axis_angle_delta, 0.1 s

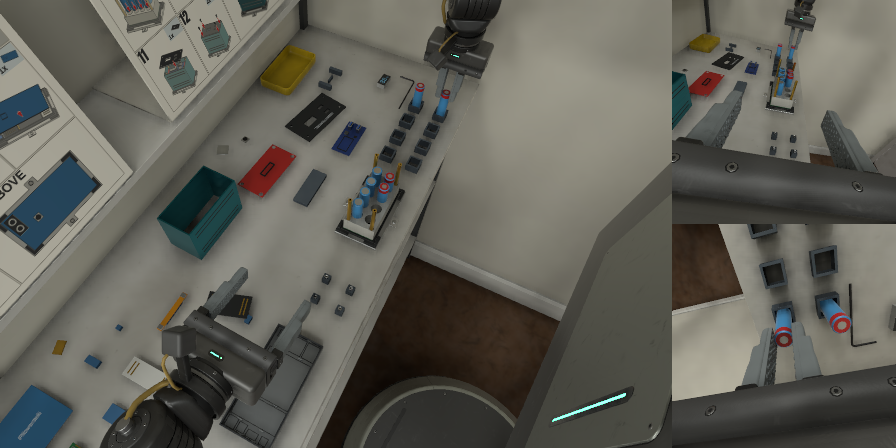R 435 -510 921, -1 0 -100, 99 13 -1, 17. L 420 60 1037, 9 -97 -20, -100 -10 0, 82. Base. Camera 239 205 1585, 27 -43 -86, -83 -56 2

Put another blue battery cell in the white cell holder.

right position: -0.1 0.3 2.3; gripper: 0.9
left position: 0.0 0.0 0.0
base: 0.0 0.0 0.0
